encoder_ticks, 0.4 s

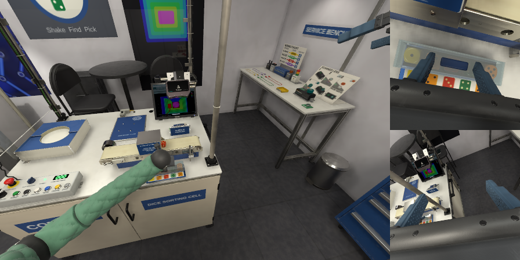R joints 4 74 51 134 -99 90 38, 507 -540 1544, 87 5 -49, -2 -99 -14, 110. L joints 36 29 -58 115 17 -90 62, 715 40 926, 55 0 -84, 0 -100 0, 72. Torso joints 831. Base. Camera 145 -22 1603, 77 -15 -62, -19 -98 0
2089,2886,2631,3575,925,3070,2484,110,2453,2379,1383,3352,2237,1022,2750,72,831,0,0,2048

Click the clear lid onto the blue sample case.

2090,2886,2632,3576,926,3070,2484,110,2458,2388,1400,3416,2254,962,2755,72,831,0,0,2048
